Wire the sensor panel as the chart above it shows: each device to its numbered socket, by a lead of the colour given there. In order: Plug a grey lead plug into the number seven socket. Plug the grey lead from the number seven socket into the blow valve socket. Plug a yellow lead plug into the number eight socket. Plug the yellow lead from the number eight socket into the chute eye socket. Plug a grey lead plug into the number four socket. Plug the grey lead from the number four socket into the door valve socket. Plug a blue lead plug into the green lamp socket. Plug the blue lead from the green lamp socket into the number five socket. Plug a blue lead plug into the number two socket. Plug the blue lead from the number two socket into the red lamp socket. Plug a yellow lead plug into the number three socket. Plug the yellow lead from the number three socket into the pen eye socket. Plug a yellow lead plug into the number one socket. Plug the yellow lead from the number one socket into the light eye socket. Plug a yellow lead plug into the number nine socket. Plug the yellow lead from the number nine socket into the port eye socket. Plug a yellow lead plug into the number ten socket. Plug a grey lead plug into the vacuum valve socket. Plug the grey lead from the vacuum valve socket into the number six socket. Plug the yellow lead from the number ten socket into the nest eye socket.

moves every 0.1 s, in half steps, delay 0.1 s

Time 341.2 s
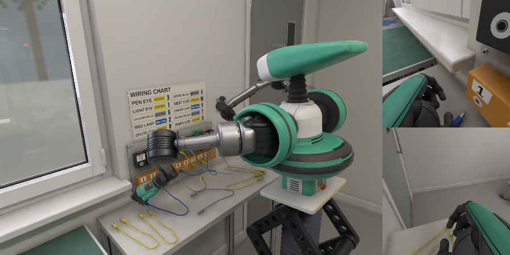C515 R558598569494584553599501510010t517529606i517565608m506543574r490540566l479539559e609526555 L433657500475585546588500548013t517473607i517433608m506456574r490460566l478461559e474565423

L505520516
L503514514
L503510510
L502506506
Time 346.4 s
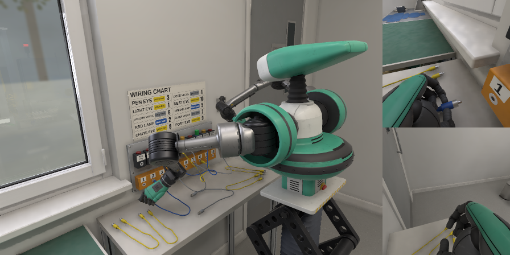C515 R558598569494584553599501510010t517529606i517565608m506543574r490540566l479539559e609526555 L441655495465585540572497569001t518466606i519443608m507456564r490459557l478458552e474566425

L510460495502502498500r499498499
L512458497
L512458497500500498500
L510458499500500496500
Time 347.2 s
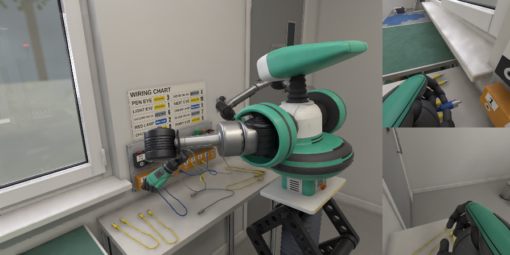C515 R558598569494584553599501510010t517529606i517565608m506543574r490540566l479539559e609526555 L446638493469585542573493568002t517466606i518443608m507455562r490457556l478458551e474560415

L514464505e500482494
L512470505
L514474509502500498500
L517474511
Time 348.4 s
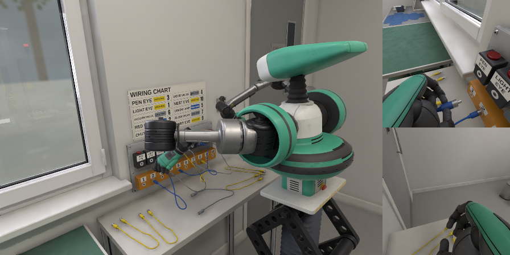C515 R558598569494584553599501510010t517529606i517565608m506543574r490540566l479539559e609526555 L459621503472585545573489567002t517466606i518443608m507455562r490457556l478458551e474554420

L532484530
L530488528502500498500
L528490528
L528494528500502498500
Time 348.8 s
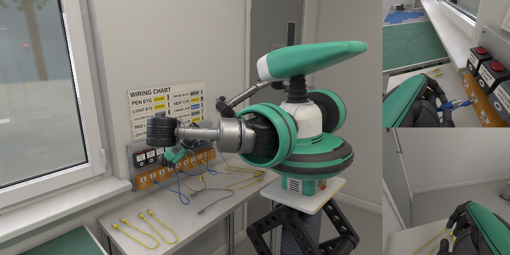C515 R558598569494584553599501510010t517529606i517565608m506543574r490540566l479539559e609526555 L466617509472584546573487567002t517466606i518443608m507455562r490457556l478458551e474553427

L526498532500504498500e506492534
L524500535498506498500t501494497i501506497
L522500539498506498500
L520504541498506498500
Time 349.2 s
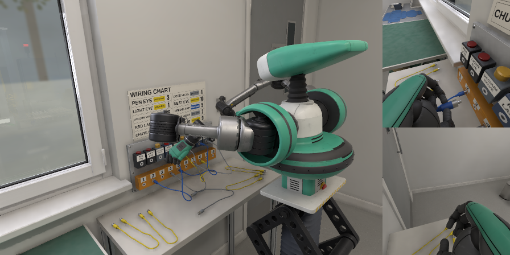C515 R558598569494584553599501510010t517529606i517565608m506543574r490540566l479539559e609525555 L471617516475585547575487565002t517466606i518443608m507455562r490457556l478458551e476551435

L512502541498506498500
L506502540498506498500
L500502536498506498500
L496502530500506498500
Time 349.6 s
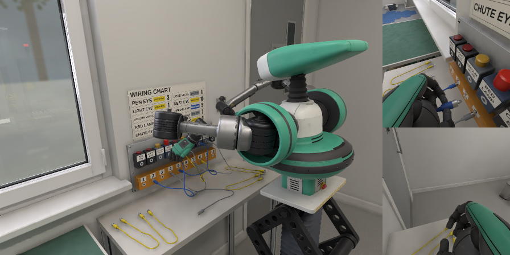C515 R558598569494584553599501510010t517529606i517565608m506543574r490540566l479539559e609526555 L474618525478586546577487562002t517466606i518443608m507455562r490457556l478458551e478552443

L493502524500504498500
L489502515
L491504512
L493504510
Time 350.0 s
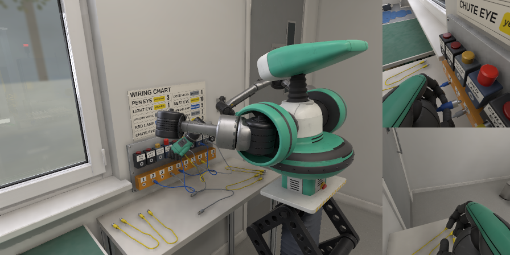C515 R558598569494584553599501510010t517529606i517565608m506543574r490540566l479539559e609526555 L473618530480587546579486560002t517466606i518443608m507455562r490457556l478458551e479553446

L496504506
hold
hold
L500498500
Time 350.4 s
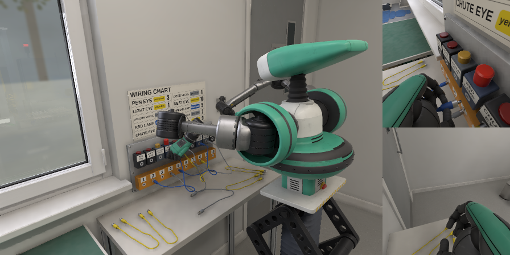C515 R558598569494584553599501510010t517529606i517565608m506543574r490540566l479539559e609526555 L472619532480586546579486560002t517466606i518443608m507455562r490457556l478458551e479553447

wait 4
L498500500
L498500500498498500500
hold
L500500504498496498500
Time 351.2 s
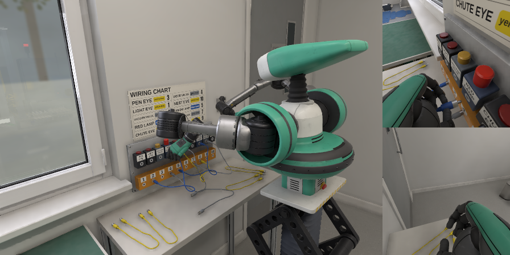C515 R558598569494584553599501510010t517529606i517565608m506543574r490540566l479539559e609526555 L472619532480587545578486561002t517466606i518443608m507455562r490457556l478458551e479553448

L498500504
L498500504498496498500
L496502504498496498500
L496500504498494500500
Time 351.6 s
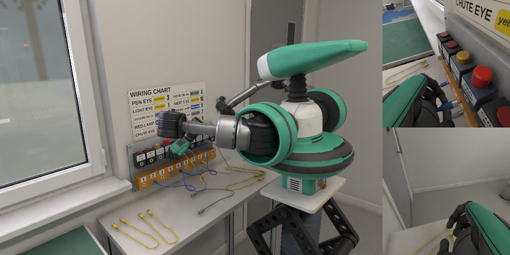C515 R558598569494584553599501510010t517529606i517565608m506543574r490540566l479539559e609526555 L471619533480588544576486563002t517466606i518443608m507455562r490457556l478458551e480553449

L496500504498494500500
L496500504
L496498504500498498500
L496498504500498498500
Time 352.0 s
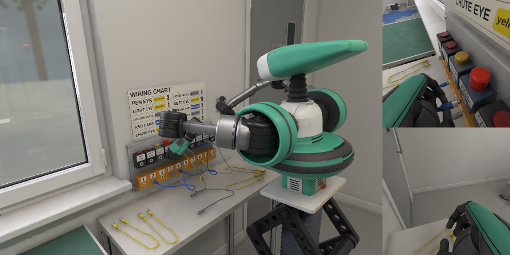C515 R558598569494584553599501510010t517529606i517565608m506543574r490540566l479539559e609526555 L470620533479588542574486566002t517466606i518443608m507455562r490457556l478458551e481554451

L496498504
L498500504
L498500504
L496500504
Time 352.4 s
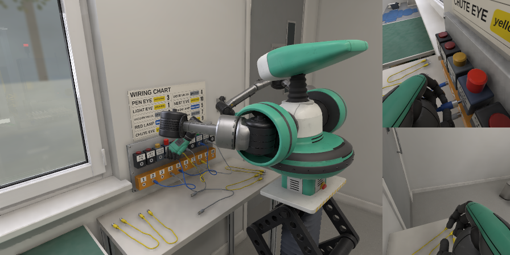C515 R558598569494584553599501510010t517529606i517565608m506543574r490540566l479539559e609526555 L469620534479588542574486566002t517466606i518443608m507455562r490457556l478458551e481554452

hold
L498498502
L496498504
Lt502494497i501507496
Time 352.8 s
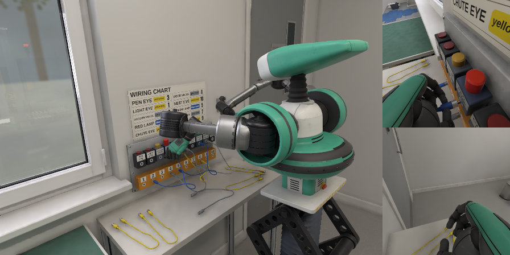C515 R558598569494584553599501510010t517529606i517565608m506543574r490540566l479539559e609526555 L469620535479588542574486566002t517466606i518443608m507455562r490457556l478458551e481554452

L500500500t503492496i502509495
Lt503491496i502510495
hold
hold
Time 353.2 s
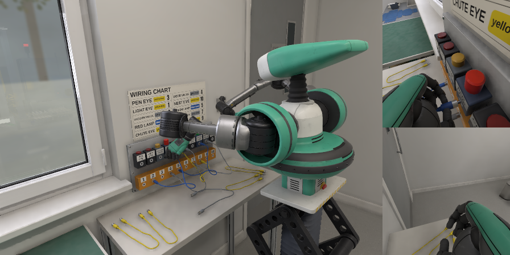C515 R558598569494584553599501510010t517529606i517565608m506543574r490540566l479539559e609526555 L469620535479588542574486566002t518466606i519443608m507455562r490457556l478458551e481554452

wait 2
Lt502492496i502508495
Lt502494497i501507496
Lt502491495i502510494m500500501
L498500502t502485492i502515490r500500501
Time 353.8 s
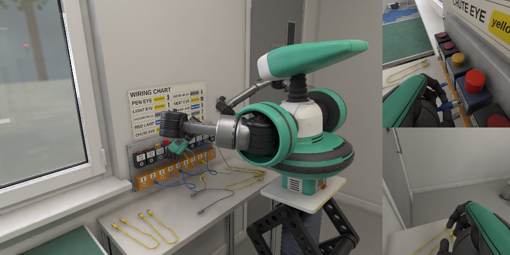C515 R558598569494584553599501510010t517529606i517565608m506543574r490540566l479539559e609526555 L469620535479588542574486566002t518466606i519443608m507455562r490457556l478458551e481554452

L498500504t502487493i502513491
L498498506t503485492i502516490
L498498506t503483490i502517488m500500499r500500499
L498500506t504481489i503519487
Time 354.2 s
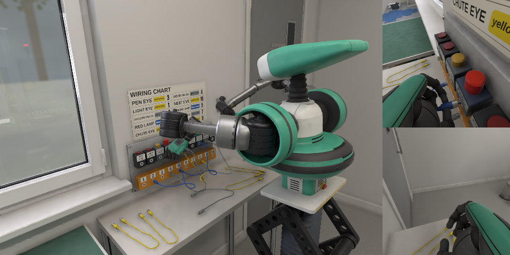C515 R558598569494584553599501510010t517529606i517565608m506543574r490540566l479539559e609526555 L468620535479588542573486566001t517466606i520443608m507455563r490457556l478458551e481554452

L498500506t505479487i505520485
L496500506
L496500506t504479487
L494500506
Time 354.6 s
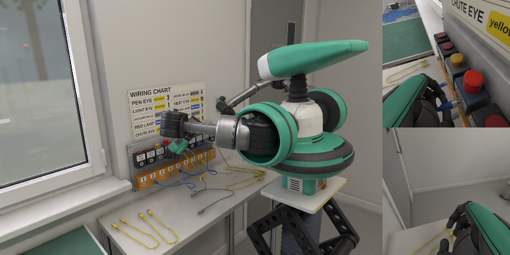C515 R558598569494584553599501510010t517529606i517565608m506543574r490540566l479539559e609526555 L468620535479588542574486566001t517466606i518443608m507455562r490457556l478458551e481554453

L494500508
L494500508
L494500508
L491500510
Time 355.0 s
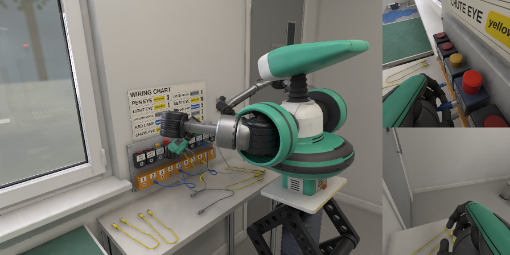C515 R559598569494584553599501510010t517529606i517565608m506543574r490540566l479539559e609526555 L468620535479588542574486566001t517465606i518443608m507455562r490457556l478458551e481554453

hold
L491498510
hold
L493500510
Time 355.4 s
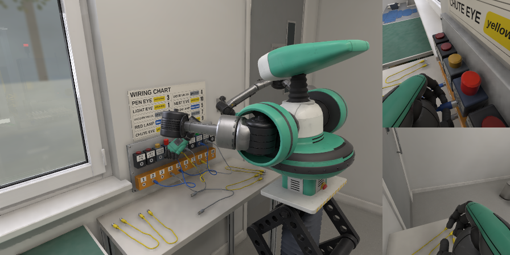C515 R559598569494584553599501510010t517529606i517565608m506543574r490540566l479539559e609526555 L468620536479588542574486566001t516465606i518443608m507455562r490457556l478458551e482554453

L493500510
L491500510
hold
hold
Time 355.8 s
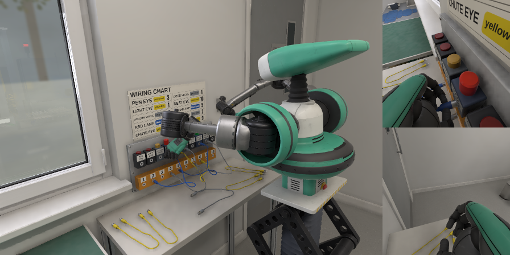C515 R559598569494584553599501510010t517529606i517565608m506543574r490540566l479539559e609526555 L467620536479588542574486566001t516465606i518443608m507455562r490457556l478458551e482554454

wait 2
L492500508
L494500506
hold
L496500504
hold
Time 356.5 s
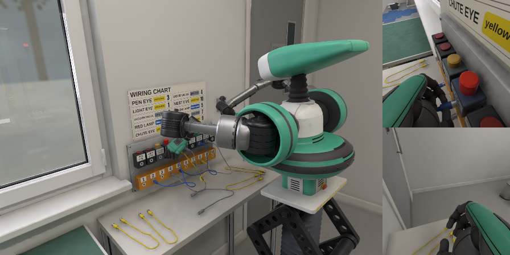C515 R559598569494584553599501510010t517529606i517565608m506543574r490540566l479539559e609526555 L467620536479588542574486566001t516465606i518443608m507455562r490457556l478458551e482554453

L498498502
hold
L500500500
hold
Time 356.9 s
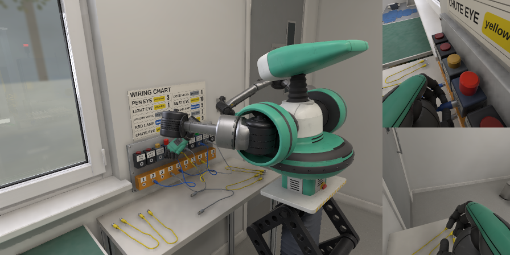C515 R558598569494584553599501510010t517529606i517565608m506543574r490540566l479539559e609526555 L468620536479588542574486566001t517465606i518443608m507455562r490457556l478458551e482554453

L502500498
L502498496
L504498496t504482490i504518487r500499500
L506500496t504483491i504517488
L506500494t504481489i504519487
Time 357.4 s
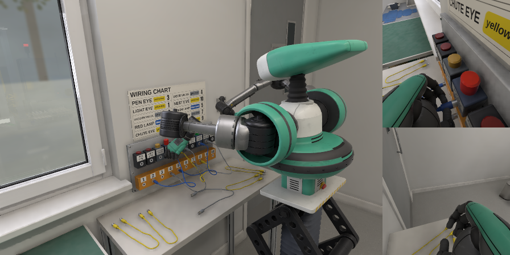C515 R558598569494584553599501510010t517529606i517565608m506543574r490540566l479539559e609526555 L468620536479588542574486566001t518465606i519443608m507455562r490457556l478458551e481554453

Lt504479487i505520485
hold
hold
L502498498
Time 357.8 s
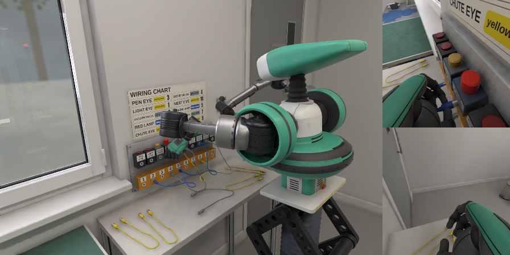C515 R558598569494584553599501510010t517529606i517565608m506543574r490540566l479539559e609526555 L468620536479588542574486566001t519466606i519444608m507455562r490457556l478458551e481554453

hold
hold
hold
L500498498
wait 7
Lt502481489i504519486
Lt501491496i502509495
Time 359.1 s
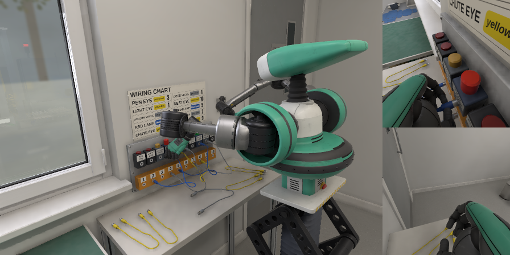C515 R558598569494584553599501510010t517529606i517565608m506543574r490540566l479539559e609526555 L468620536480588542574486566001t519466606i519444608m507455562r490457556l478458551e481554453

Lt500501500i500501500
Li499499500
Lt500502500i499498500
Lt501502500i500498499
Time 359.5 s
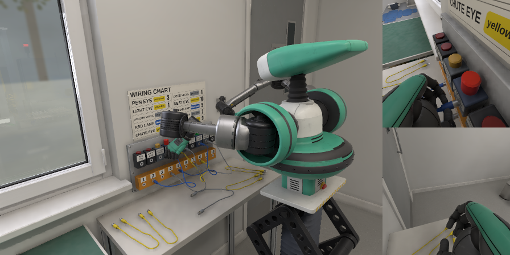C515 R558598569494584553599501510010t517529606i517565608m506543574r490540566l479539559e609526555 L468620536479588542574486566003t519467607i518442609m507455562r490457556l478458551e481554453

L500500500t501504500i500497499
Lt499506499i499493499m500501505r500502503l500502504
Lt498503500i499494500m500501506r500501503l500501503
Lt498500500m500499507r500502506l501502506
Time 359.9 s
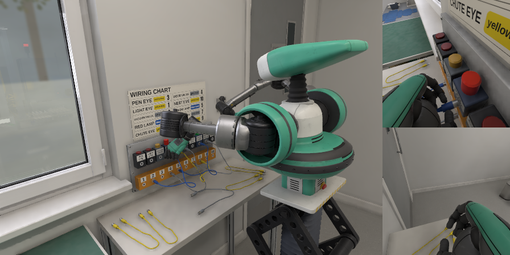C515 R558598569494584553599501510010t517529606i517565608m506543574r490540566l479539559e609526555 L468620536479588542574486566009t519471606i518438608m507455563r490457556l478459551e481554453

Lm500500506r500501503
Lm500500505l500500503
Lm499501504r500500502l500500502
Li500501500l500500502
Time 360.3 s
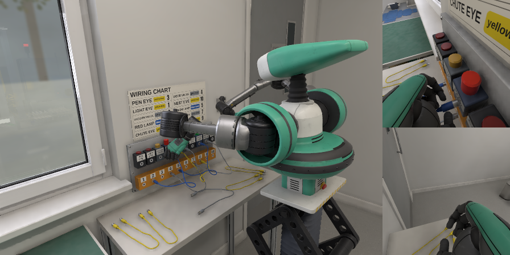C515 R558598569494584553599501510010t517529606i517565608m506543574r490540566l479539559e609526555 L468620536479588542574486566011t517472607i517434608m507456572r490459562l479460557e481554453

Lr500500502l501501502
Lm500500501r500500502
L502496498r500500502
L506490494
L506480492r500501501
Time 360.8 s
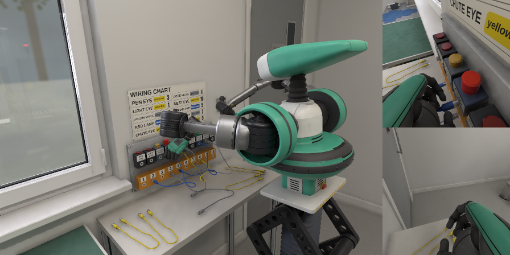C515 R558598569494584553599501510010t517529606i517565608m506543574r490540566l479539559e609526555 L468619536479588542574486566010t517471606i517435608m506457574r490459565l479461559e481554453

L507474490r500501501
L507474490
L509476488
L507480484500500502500
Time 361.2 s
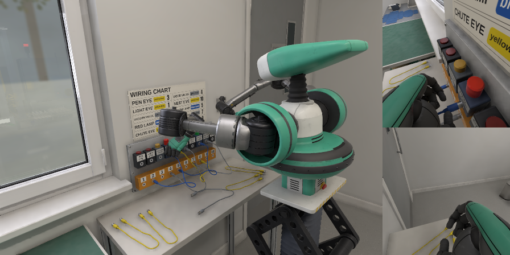C515 R558598569494584553599501510010t517529606i517565608m506543574r490540566l479539559e609526555 L470614534479588542574486566010t517471606i517435608m506457574r490460566l479461559e481552451

L503488480500500504500
L496494472500500504500
L490496463502500504500
L482496457502500504500
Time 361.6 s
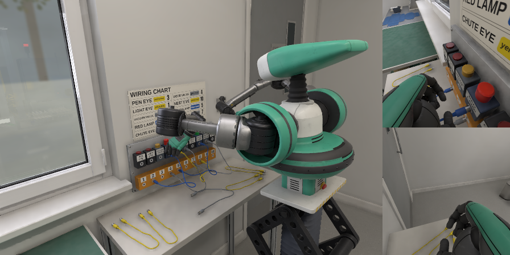C515 R558598569494584553599501510010t517529606i517565608m506543574r490540566l479539559e609526555 L470612529477588542574487566010t517471606i517435608m506457574r490460566l479461559e479550447

L479496453502502504500
L475496449500502504500
L471496446500500504500
L471498448502500504500
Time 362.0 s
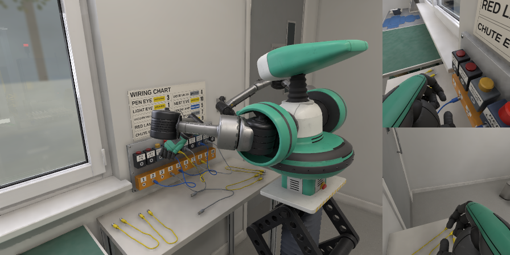C515 R558598569494584553599501510010t517529606i517565608m506543574r490540566l479539559e609526555 L465611518475586543575489565010t517471606i517435608m506457574r490460566l479461559e476550436

L473500452502500506500
L472500456
L474500460500502504500
L476504463
